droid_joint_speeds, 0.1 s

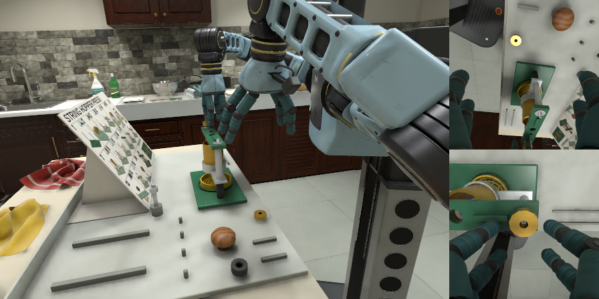R joints 113 16 -93 95 -67 92 -35, 405 8 198, -1 0 -100, 40 -92 0, 45, tips 18 -33 131, 19 28 131, -19 28 131, -19 -28 131. L joints 129 95 -83 143 -53 104 89, 261 258 242, 14 -21 -97, 85 53 1, 112, tips 18 66 131, 19 -66 131, -19 -67 131, -19 66 131. Torso joints 655. Base. Camera 229 754 377, 19 -92 -34, -98 -18 -4

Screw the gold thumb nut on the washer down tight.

[-0.01, -0.04, 0.00, -0.06, 0.00, 0.01, -0.02, 0.63, 0.000, 0.025, 0.000, 0.000, 0.000, 0.000, 0.000, 0.000, 0.000, 0.000, 0.000, 0.000, 0.00, 0.00, 0.00, 0.00, 0.00, 0.00, 0.00, 0.00, 0.000, 0.000, 0.000, 0.000, 0.000, 0.000, 0.000, 0.000, 0.000, 0.000, 0.000, 0.000, 0.000, 0.000, 0.000, 0.00]
